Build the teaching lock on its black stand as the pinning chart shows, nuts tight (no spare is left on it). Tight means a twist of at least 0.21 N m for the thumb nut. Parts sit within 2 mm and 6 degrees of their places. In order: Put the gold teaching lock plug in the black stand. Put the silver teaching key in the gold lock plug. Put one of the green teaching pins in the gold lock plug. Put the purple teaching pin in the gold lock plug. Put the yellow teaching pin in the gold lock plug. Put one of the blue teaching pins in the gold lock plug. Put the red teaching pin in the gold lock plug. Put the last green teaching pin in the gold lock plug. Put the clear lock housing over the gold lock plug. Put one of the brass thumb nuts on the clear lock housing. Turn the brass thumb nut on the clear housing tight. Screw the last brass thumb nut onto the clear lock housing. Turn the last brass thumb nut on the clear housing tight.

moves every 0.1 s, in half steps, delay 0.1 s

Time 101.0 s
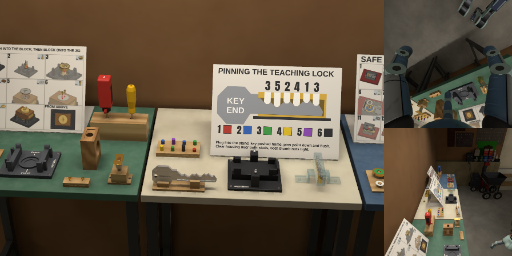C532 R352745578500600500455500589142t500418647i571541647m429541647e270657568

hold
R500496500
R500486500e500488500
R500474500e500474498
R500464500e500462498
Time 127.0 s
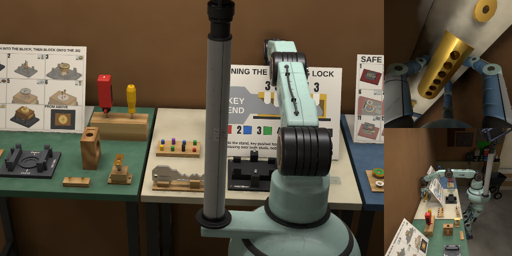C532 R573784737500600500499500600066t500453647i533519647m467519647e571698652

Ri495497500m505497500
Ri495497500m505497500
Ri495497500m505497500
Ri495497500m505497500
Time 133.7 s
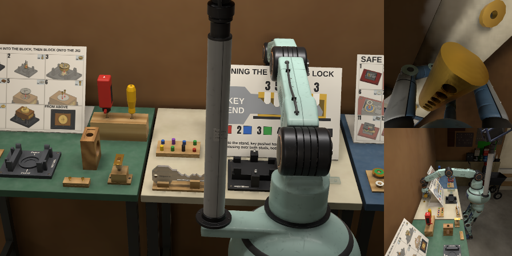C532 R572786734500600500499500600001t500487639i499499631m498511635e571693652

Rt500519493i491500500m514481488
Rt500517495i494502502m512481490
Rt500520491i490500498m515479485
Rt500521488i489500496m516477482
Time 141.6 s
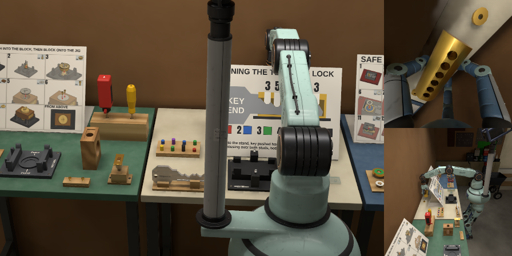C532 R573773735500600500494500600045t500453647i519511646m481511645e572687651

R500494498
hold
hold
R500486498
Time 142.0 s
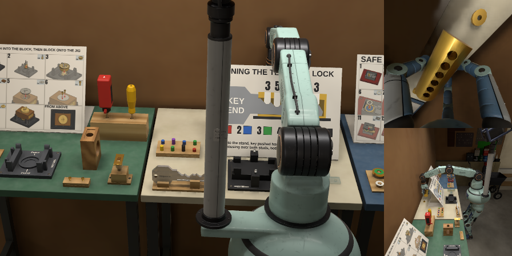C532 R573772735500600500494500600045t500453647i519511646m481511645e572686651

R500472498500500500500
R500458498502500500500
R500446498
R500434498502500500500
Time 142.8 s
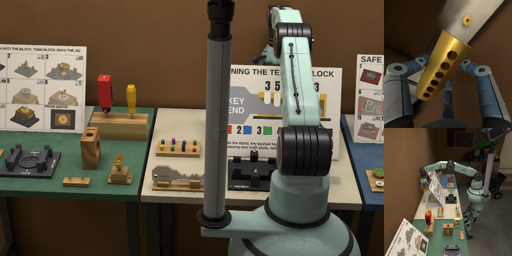C532 R573749734500600504494496600045t500453647i519511646m481511645e572673647

R498416492502500500500
R497416490504500500500
R497416486504500500500
R495418480504500500500
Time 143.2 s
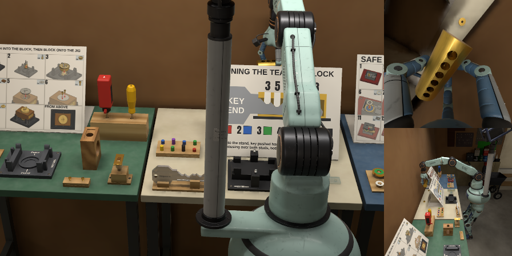C532 R573732732500600507494493600045t500453647i519511646m481511645e571663642

R495422476504498500500
R494426466504494498500
R491432454502490498500
R489446441500482498500
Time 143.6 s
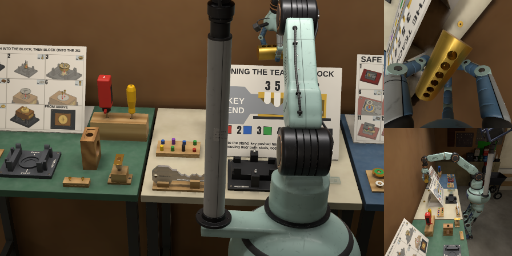C532 R572716726501599511491490599045t500453647i519511646m481511645e571651634

R488460435498474498500
R488474435498468496500
R489490441498464496500
R489498449496464496500
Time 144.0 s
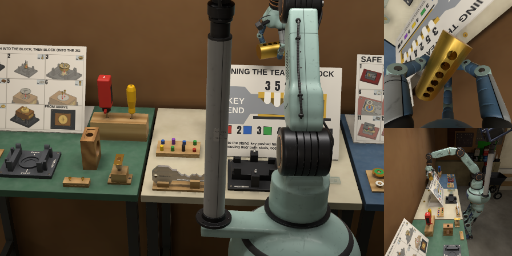C532 R569709713501599511471490595045t500453647i519511646m481511645e570636621

R491498454496464496500
R494498458496464496500
R494500460494464498500
R492500464494464498500
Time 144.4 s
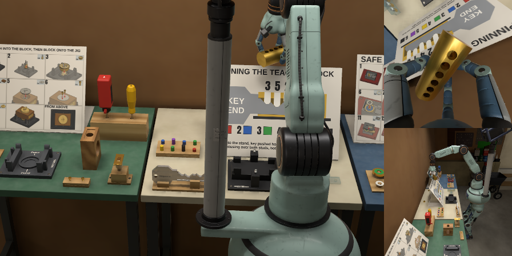C532 R567709703501600509446493584045t500453647i519511646m481511645e569630613

R492500466496464496500
R492500466496464496500
R492502464496464498500
R494502464496464498500
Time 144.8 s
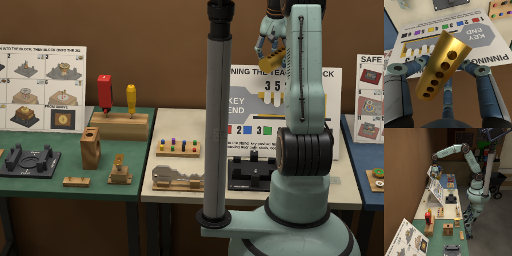C532 R565710696500600506425496566045t500453647i519511646m481511645e568627608

R494504464496464498500
R492506466496464498500
R492510466496464498500
R494514466496464498500
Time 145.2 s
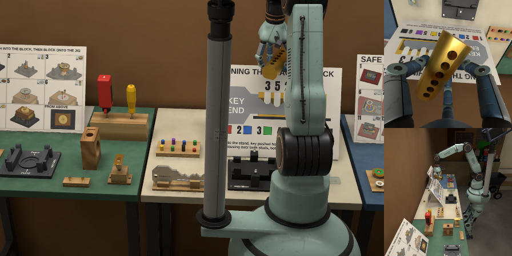C532 R564712688500600504410498543045t500453647i519511646m481511645e568624603

R494518468496464498500
R492520468498462498500
R490520468498464500500
R490520468498464500500
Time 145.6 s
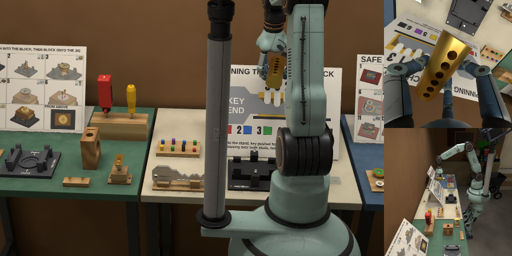C532 R562717681500600502401500516045t500453647i519511646m481511645e568622600

R490520470498464498500
R492522470498464498500
R492522470498464500500
R492524468498464500500
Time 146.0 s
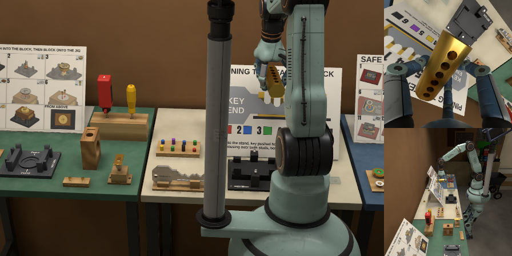C532 R560722675500600501401500489045t500453647i519511646m481511645e567621597

R492524468498464500500
R492522468500464500500
R492522470500464500500
R492522470500464498500
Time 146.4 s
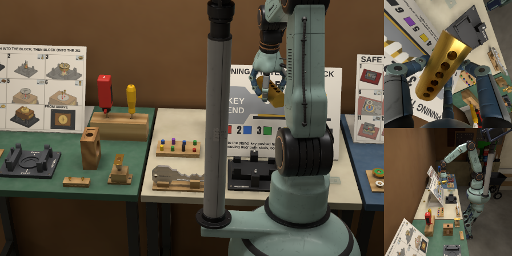C532 R559728668499600500407499462045t500453647i519511646m481511645e567620595

R492522470500464498500
R492524470500464500500
R492526468500464500500
R492526468500464500500
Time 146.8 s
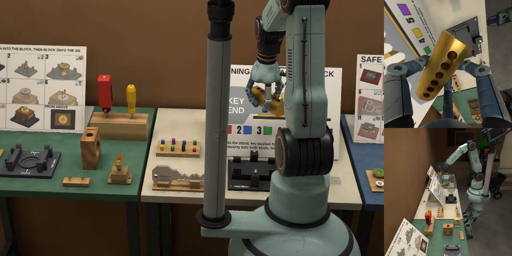C532 R557734661500600500421500438045t500453647i519511646m481511645e567619593

R492526470500462500500
R492528470500464500500
R492532470500464500500
R492534470500464500500
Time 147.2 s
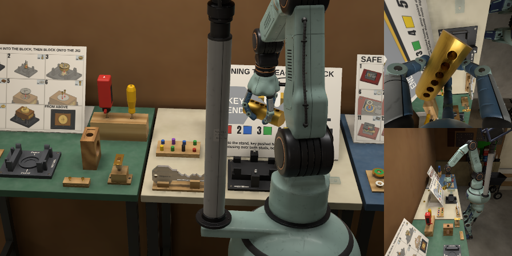C532 R555741655500600499441499419045t500453647i519511646m481511645e566619592

R492538468500464500500
R492542468502464500500
R492544468502464500500
R492552466500464500500t500503500i503502501m497502502
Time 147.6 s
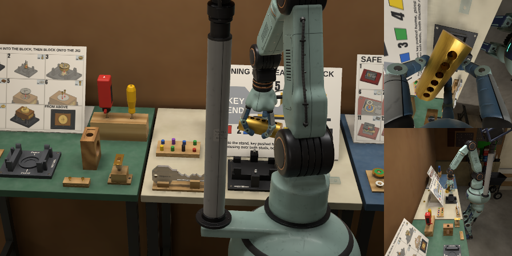C532 R553750648500600500466500406045t500453647i519511646m481511645e565620594

R492560468500466500500t500505500i505503501m495503503
R494558472500472500500t500506500i507504501m494504504
R497550478500478500500t500508499i506502500m495501502
R497536484502484500500t500509498i502498499m498497500
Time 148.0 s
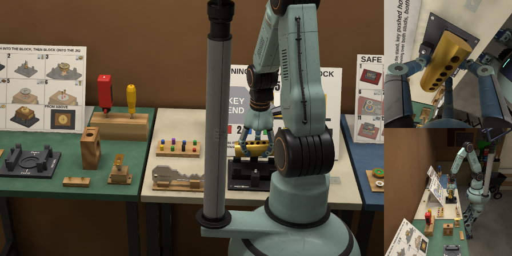C532 R552763642500600499489499401053t500455647i525516648m475516649e562623601

R497528488502490500500t500501499i498497499m502497498
R498518492t500496500i496497500m504498498
R500506496t500494501i493496499m506497497
Rt500495501i490494499m508497496
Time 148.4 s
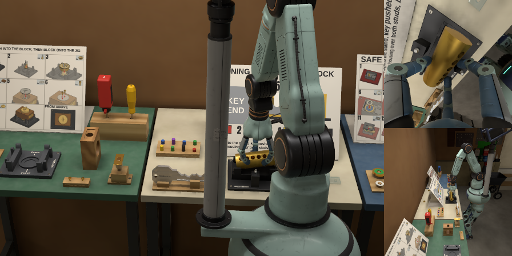C532 R551767640500600500495500400051t500455646i524514647m477513647e561625605

Ri489493498m504498498
Rt500500501i491494498m500501500
R498502502t500505501i496497499m497501502
R496504500t500511500i503500500
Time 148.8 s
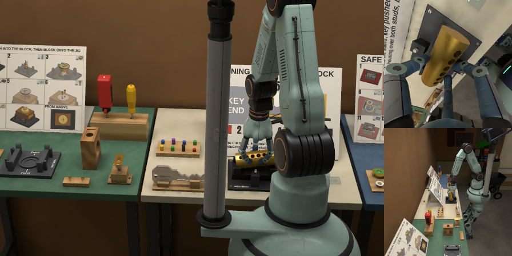C532 R551767640500600500495500400044t500450647i515509646m481511645e561625605

R496504500
R494504500t500507497i512504500
R492504498t500507497i514503500m499500500
R492504498t500507496i515501500
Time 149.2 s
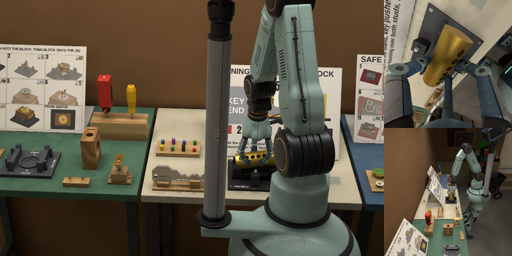C532 R550768640500600500495500400047t500455647i521514646m480513647e560626606

R492504500i512499500m497498500
R492504500t500506499i504496501m497497500
R494502498t500504501i496494500m497495499
R498502498t500495504m501499500
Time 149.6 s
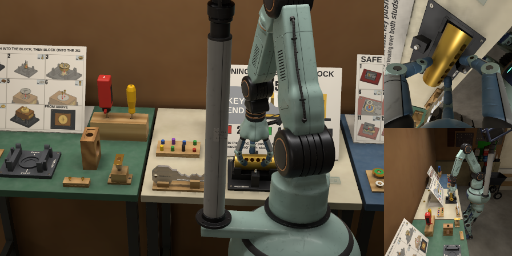C532 R549769640500600500495500400053t500459644i533513647m477513647e559626607

R500500500t500492505m503499500
Rt500490504i498497500m505500500
R500502502t500496501i499497500m503500500
Rt500502499m500501500
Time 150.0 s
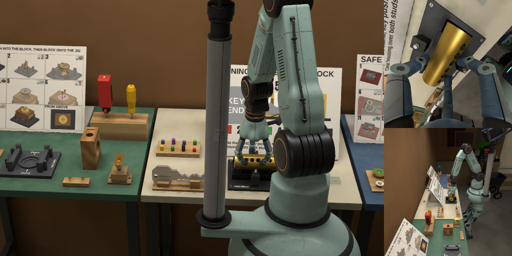C532 R549769640500600500495500400054t500450649i528511647m480512647e559626606

Rt500505498i499497500m498500500
Rt500501498i499507499m492504500
Ri499512498
Ri499513498
